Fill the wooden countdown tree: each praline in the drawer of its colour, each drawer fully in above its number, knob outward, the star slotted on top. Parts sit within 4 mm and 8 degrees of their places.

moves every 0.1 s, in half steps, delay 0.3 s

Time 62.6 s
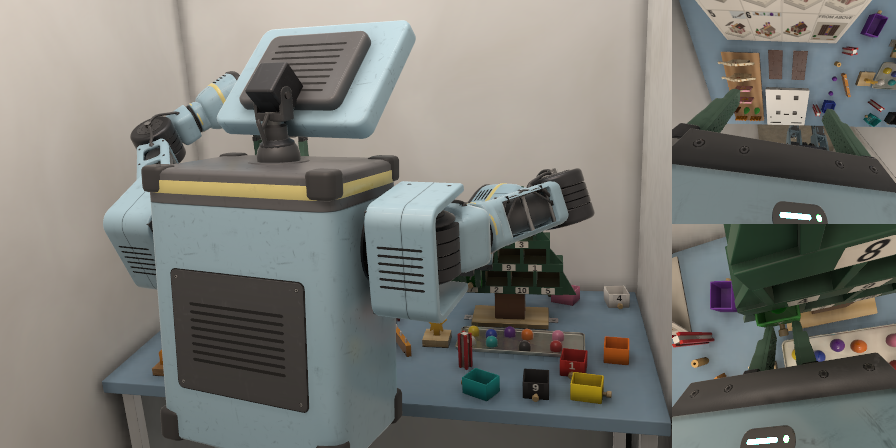C517 R572661649514585551596500473022e597587557 L465589674500600500589500454110e402562640

R500500508
R502500507
hold
R500500503
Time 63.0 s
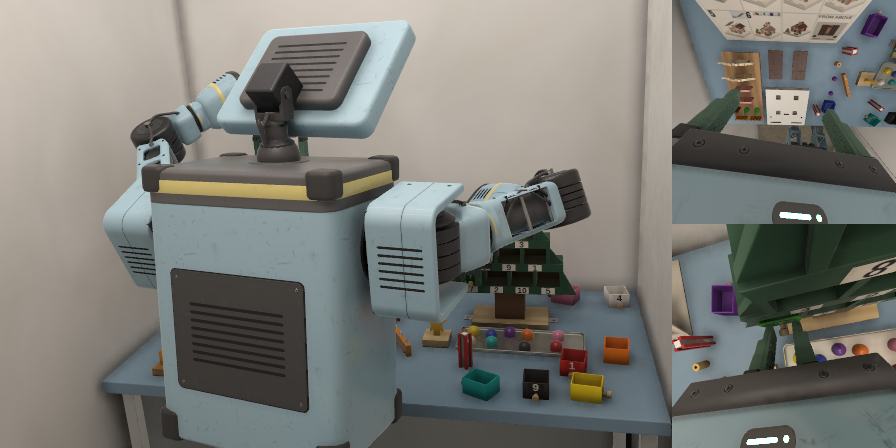C517 R572662651514585551596500473022e596588558 L465589674500600500589500454110e402562640

hold
R500498503
R500498503
R502498504
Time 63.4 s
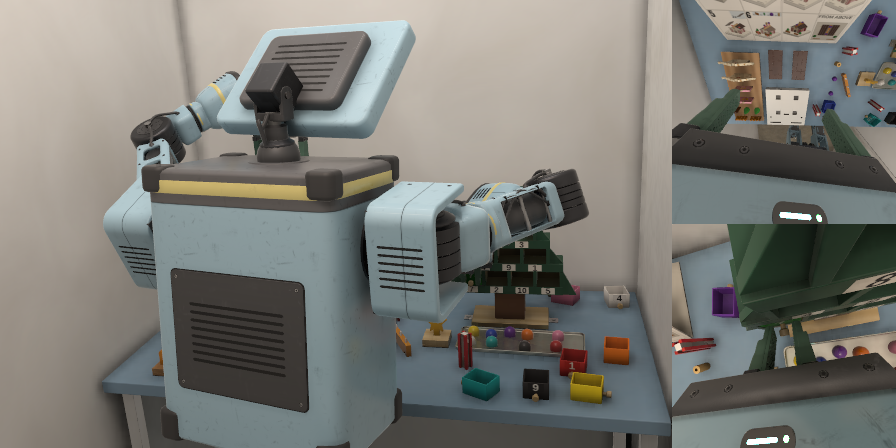C517 R572662652514585551596500473022e596588558 L465589674500600500589500454110e402562640

hold
R502500507
hold
R501498501
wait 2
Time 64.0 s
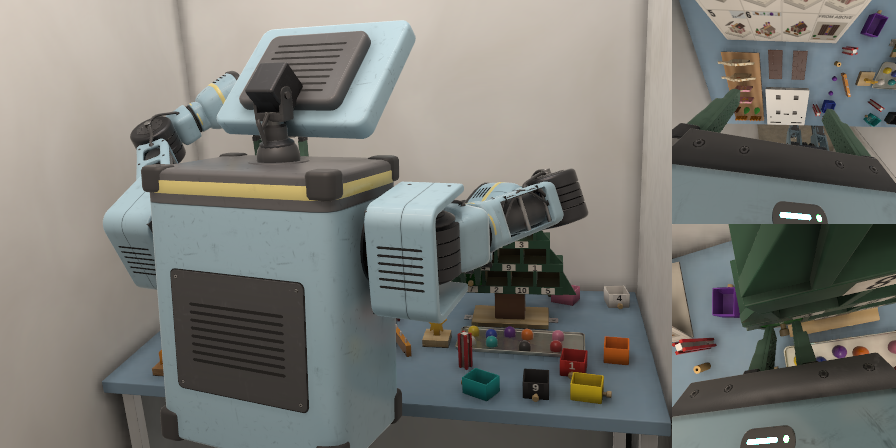C517 R572662652514585550596500473022e595588559 L465589674500600500589500454110e402562640

hold
hold
hold
R497498489
R492496471
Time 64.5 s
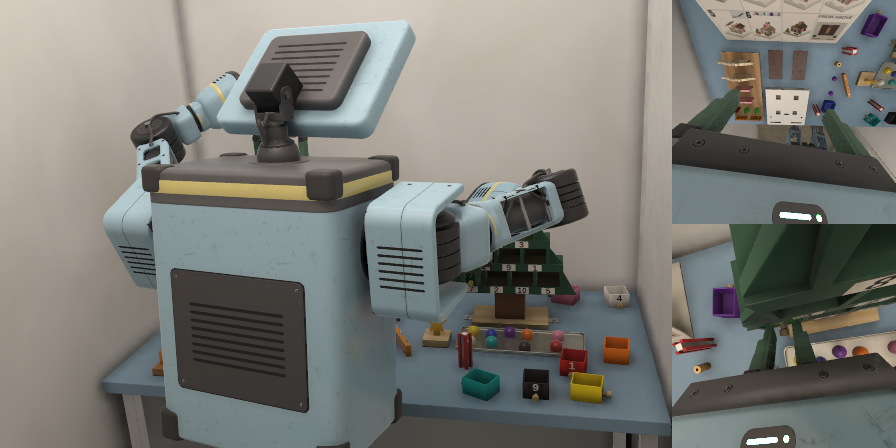C517 R572661652514585551596500473022e595588559 L465589674500600500589500454110e402562640

R490496455500502500500
R491498445496504502505
R498504446489510503500
R504510455480516506500
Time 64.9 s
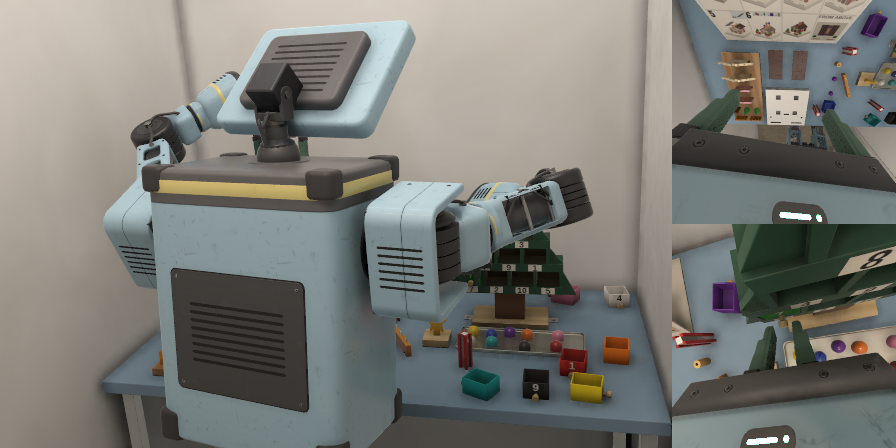C517 R571661647515585551596500472022e598587555 L465589674500600500589500454110e402562640

R507512457475518509500
R507510457475518509503
R509508456476520511500
R509508456476520513500
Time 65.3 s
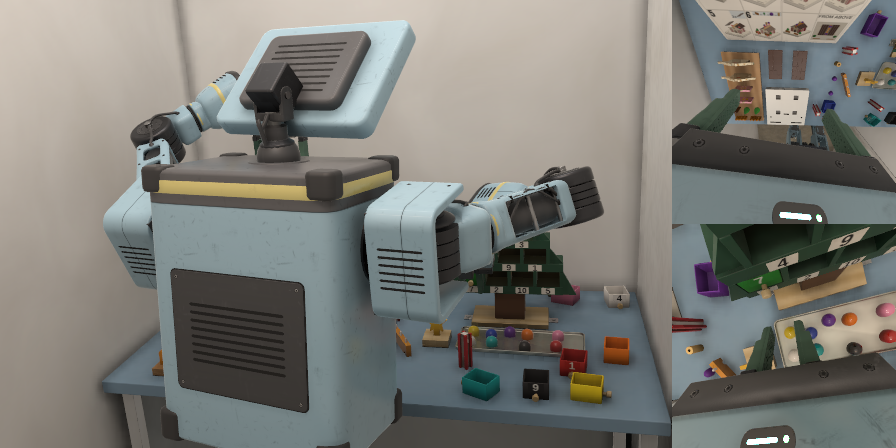C517 R571662636515591538593500463027e600586552 L465589674500600500589500454110e402562640

R507508457476518513500
R506510459478518512504
R506508464482516510500
R506506470485512510500
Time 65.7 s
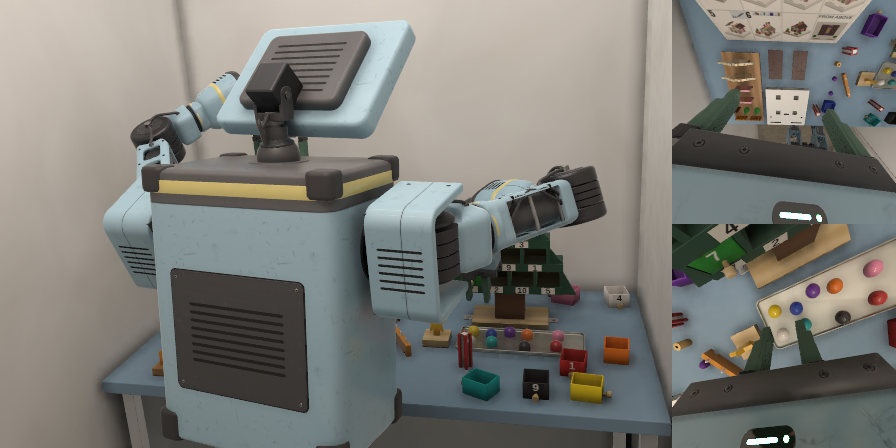C517 R573664626511597520586501450030e601586551 L465589674500600500589500454110e402562640

R505506477487510507500
R505506483492508506500
R504504490494504503500
hold
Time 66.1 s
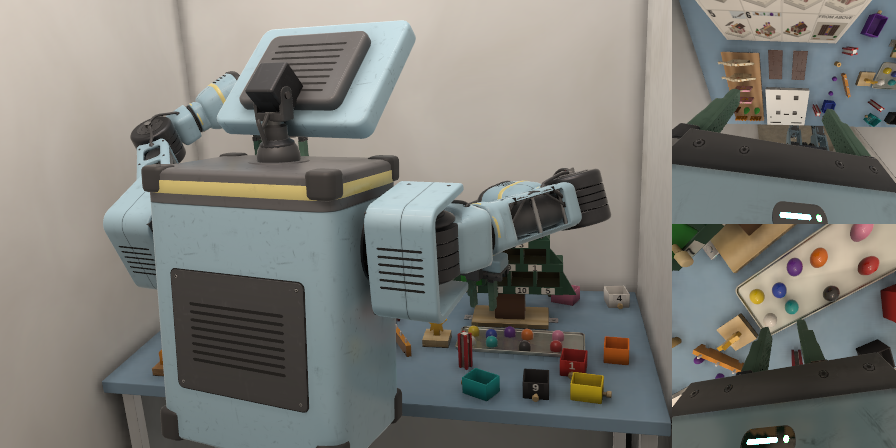C517 R574665620505600507581501441034e602586549 L465589674500600500589500454110e402562640

hold
hold
hold
R501502501
hold
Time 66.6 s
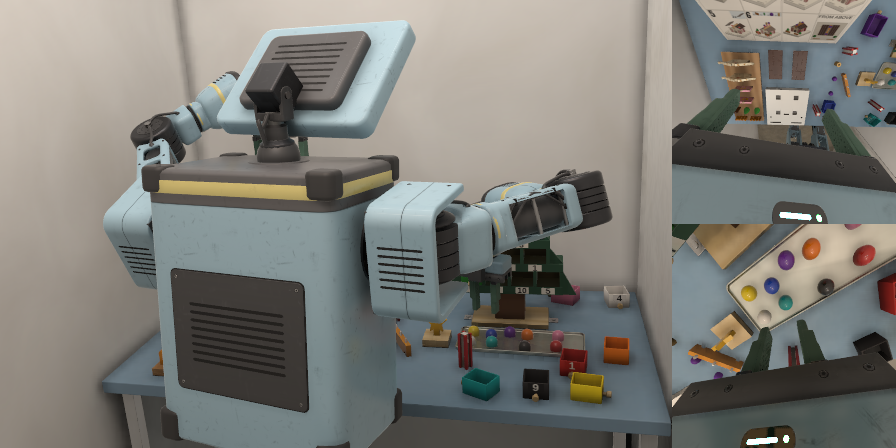C517 R575666618504600505580500440034e603587549 L465589674500600500589500454110e402562640

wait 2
B502502497
B507509490
B514517480
R497502506 B520523473
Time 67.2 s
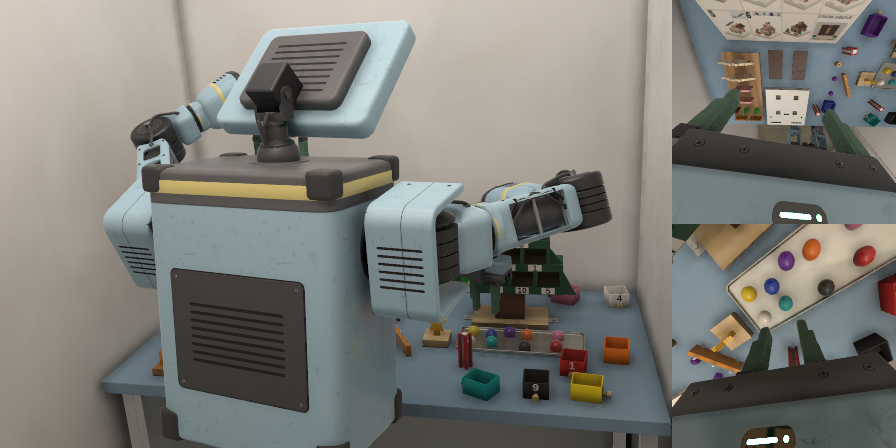C517 R575666618504600505580500440034e603587549 L466589674500600500589500454110e402562641

B523526470
B520524473
B515517480
B507508490
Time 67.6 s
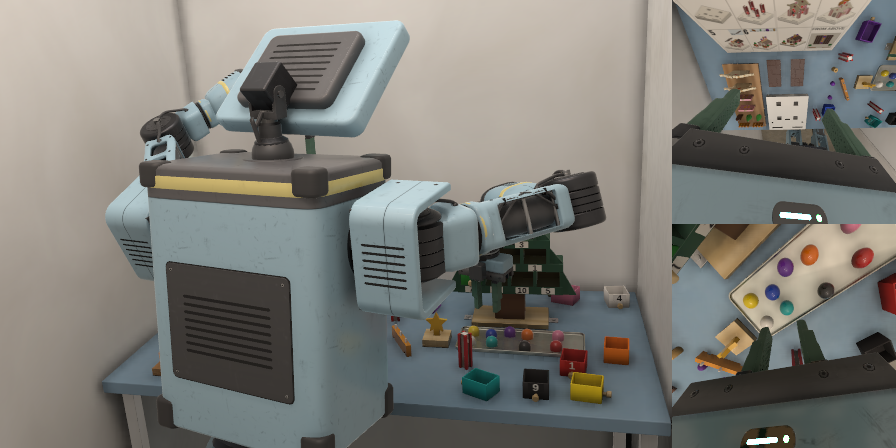C517 R576666622504600505575500434034e599587550 L471589686500600500585500447110e405562656

hold
hold
hold
hold
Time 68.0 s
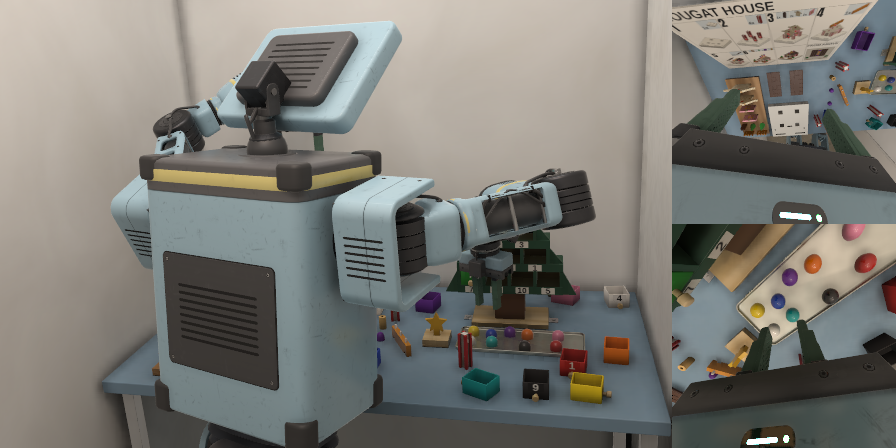C517 R577666624504600504573500431034e597587552 L475589692500600500583500444110e408561665

hold
hold
hold
R501514496499500501500
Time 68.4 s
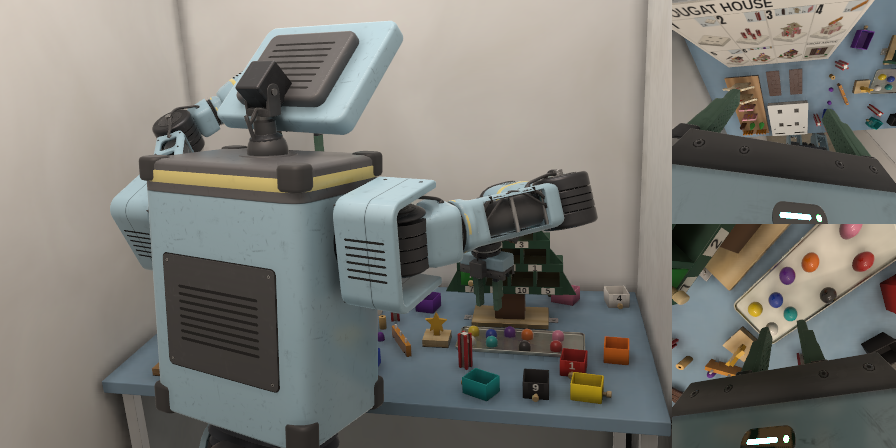C517 R577666624504600504573500431034e597587551 L475589691500600500583500444110e408562664

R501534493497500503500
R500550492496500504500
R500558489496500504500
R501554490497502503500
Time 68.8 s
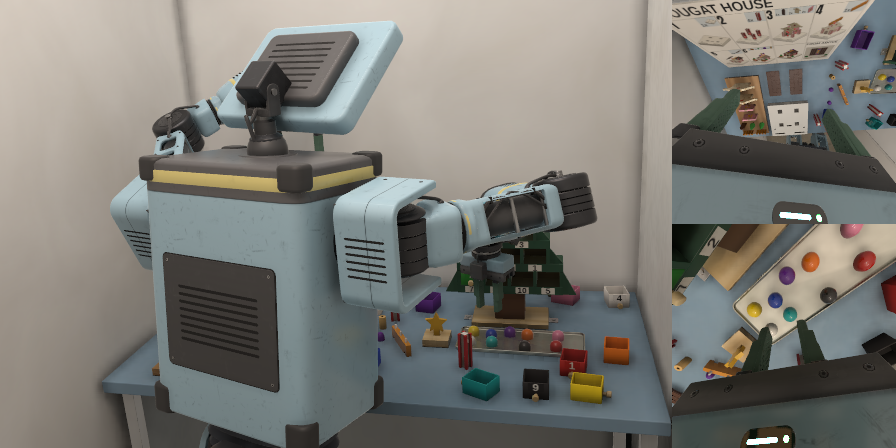C517 R578670623503600503573500431034e597589552 L475589691500600500583500444110e408562664

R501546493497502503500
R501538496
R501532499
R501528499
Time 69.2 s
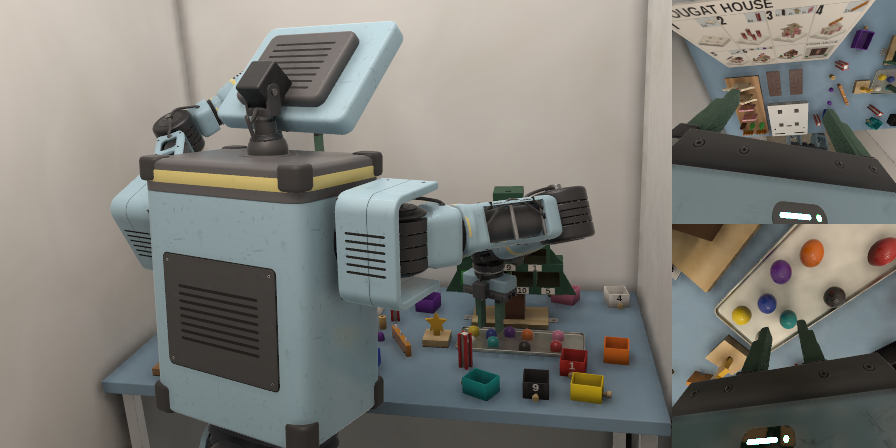C517 R578681621500600501572500431034e596595552 L475589691500600500583500444110e408562664

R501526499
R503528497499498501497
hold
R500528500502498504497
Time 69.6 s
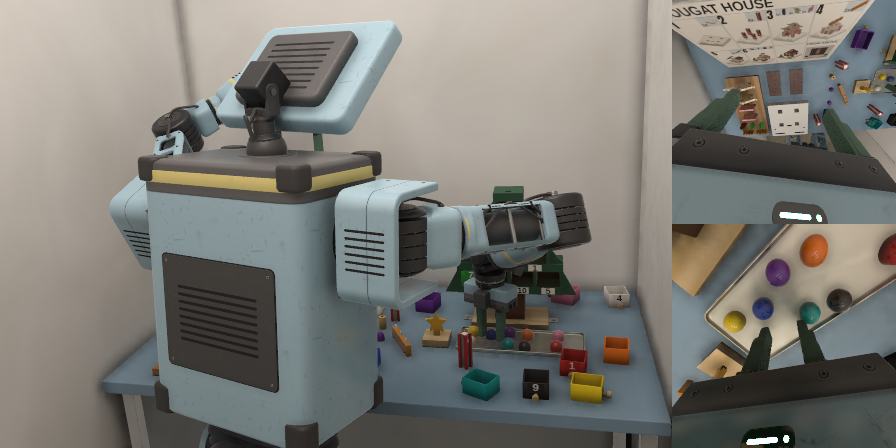C517 R578684621501600501572500430035e596597553 L474589691500600500583500444110e408561664

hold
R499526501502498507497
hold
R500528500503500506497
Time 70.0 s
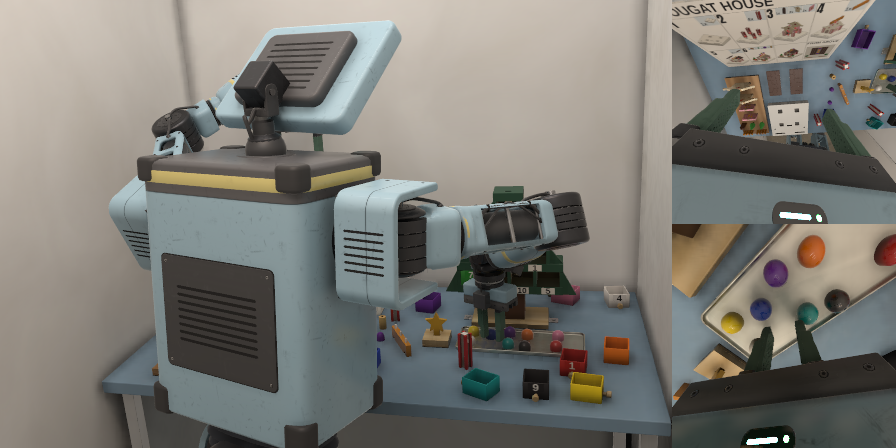C517 R578684621503600499572497431029e595597554 L475589691500600500583500444110e408562664

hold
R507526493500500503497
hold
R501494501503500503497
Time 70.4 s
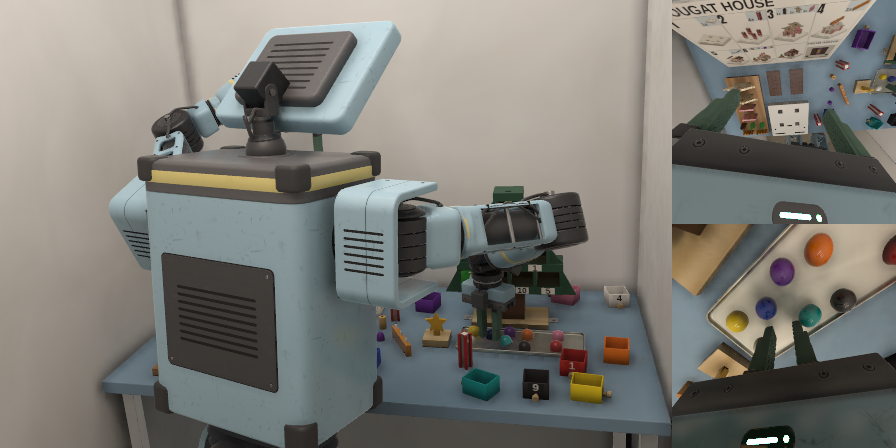C517 R577686622502600500572499431024e595598554 L474590691500600500583500444110e408562665

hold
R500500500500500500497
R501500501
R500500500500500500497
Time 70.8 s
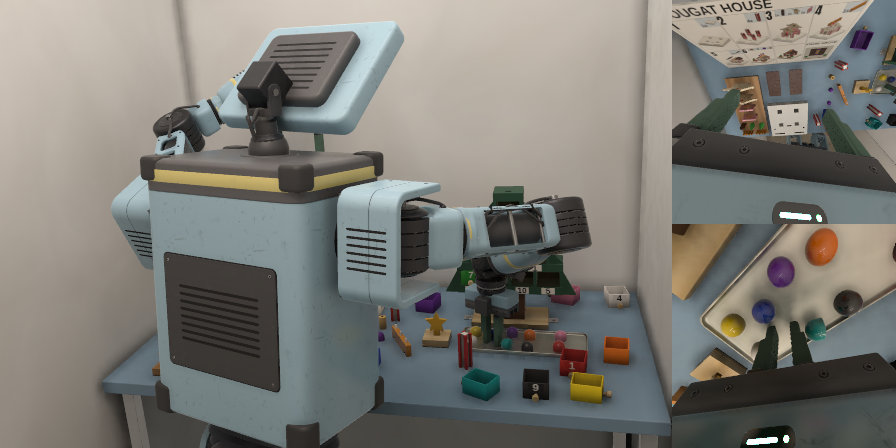C517 R578688621500600500572500431017e596599553 L475589691500600500583500444110e408561664

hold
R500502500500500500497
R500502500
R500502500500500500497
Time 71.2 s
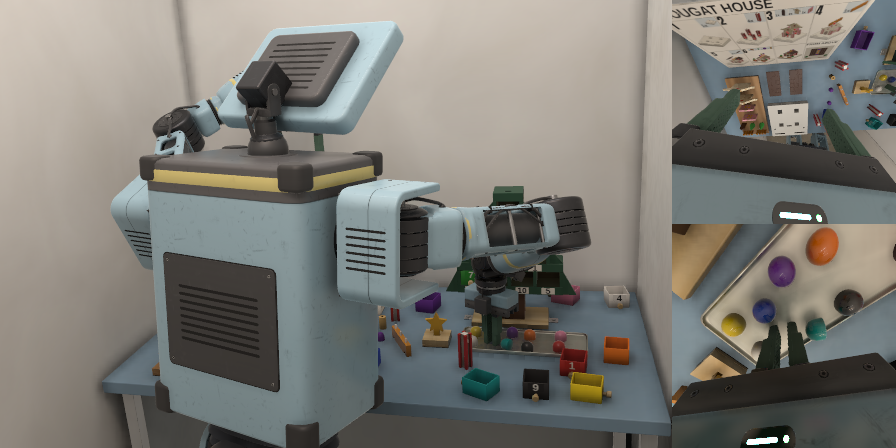C517 R578687621500600500572500431011e596599553 L475589691500600500583500444110e408561664

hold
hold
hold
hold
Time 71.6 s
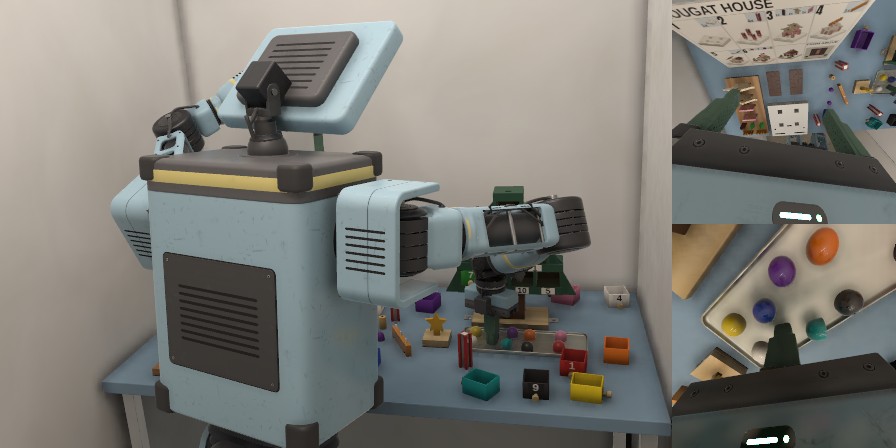C517 R578687621500600501572500431000e596599553 L475589691500600500583500444110e408561664

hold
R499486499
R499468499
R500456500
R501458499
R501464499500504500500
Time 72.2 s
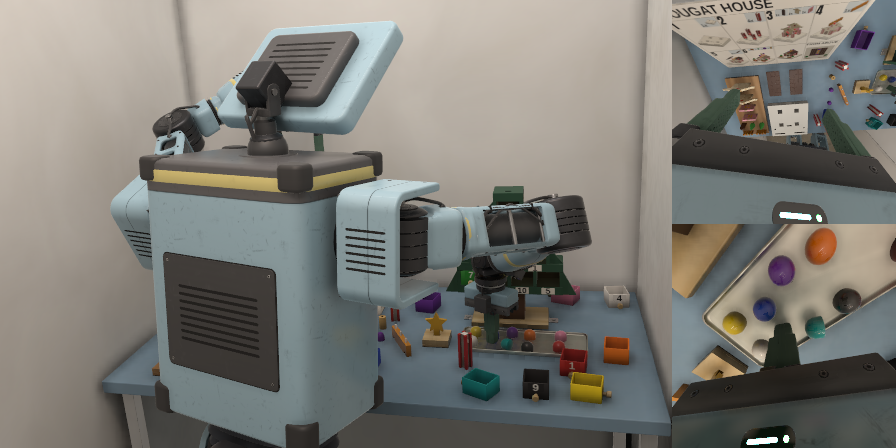C517 R578684621500600501572500431000e596597552 L475589691500600500583500444110e408561664

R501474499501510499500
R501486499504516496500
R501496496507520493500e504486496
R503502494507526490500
